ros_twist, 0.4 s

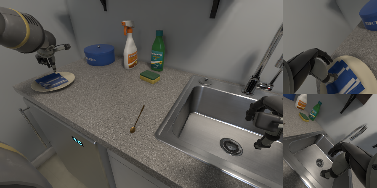R 540 -59 1062, 17 3 -98, 97 17 18, 51, tips 12 7 104, 20 71 105, 6 71 105, -8 34 55, -18 32 50. L 574 755 993, 4 17 -98, -22 -96 -17, 36, tips 13 -15 104, 20 -63 105, 5 -64 105, -8 -34 56, -18 -33 50. Camera 257 45 1288, 70 42 -58, 52 -86 0

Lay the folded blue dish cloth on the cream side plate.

right_twist: {linear: {x: 0.000, y: 0.000, z: 0.000}, angular: {x: 0.00, y: 0.00, z: 0.00}}
right_gripper: {position: 0.051}
right_thumb: {thumb_x: 0.000, thumb_y: 0.000, thumb_z: 0.000}
right_index: {index_x: 0.000, index_y: 0.000, index_z: 0.000}
right_middle: {middle_x: 0.000, middle_y: 0.000, middle_z: 0.000}
right_ring: {ring_x: 0.000, ring_y: 0.000, ring_z: 0.000}
right_little: {little_x: 0.000, little_y: 0.000, little_z: 0.000}
left_twist: {linear: {x: -0.001, y: -0.007, z: 0.004}, angular: {x: -0.05, y: 0.02, z: -0.03}}
left_gripper: {position: 0.036}
left_thumb: {thumb_x: 0.000, thumb_y: 0.000, thumb_z: 0.000}
left_index: {index_x: 0.000, index_y: 0.000, index_z: 0.000}
left_middle: {middle_x: 0.000, middle_y: 0.000, middle_z: 0.000}
left_ring: {ring_x: 0.000, ring_y: 0.000, ring_z: 0.000}
left_little: {little_x: 0.000, little_y: 0.000, little_z: 0.000}
